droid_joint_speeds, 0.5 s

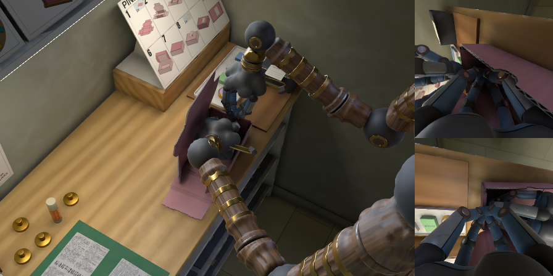R joints 23 11 -26 108 13 -112 -47, 609 -202 885, 10 12 -99, 56 81 16, 0, tips 0 -8 179, 9 1 178, 1 11 181, -8 2 180. L joints 32 15 -66 86 58 -55 -12, 618 -167 829, 19 -81 -56, -78 22 -59, 0, tips 0 8 179, 9 -1 180, -2 -8 180, -12 1 180. Torso joints 459. Base. Camera 171 737 1983, 32 -56 -77, -85 -53 4

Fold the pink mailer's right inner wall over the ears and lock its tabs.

[0.02, 0.03, 0.05, 0.00, 0.15, -0.05, 0.00, 1.00, 0.000, 0.000, 0.000, 0.000, 0.000, 0.000, 0.000, 0.000, 0.000, 0.000, 0.000, 0.000, 0.01, -0.01, 0.00, 0.02, -0.01, -0.01, 0.00, 1.00, 0.000, 0.000, 0.000, 0.000, 0.000, 0.000, 0.000, 0.000, 0.000, 0.000, 0.000, 0.000, 0.000, 0.000, 0.000, 0.000]
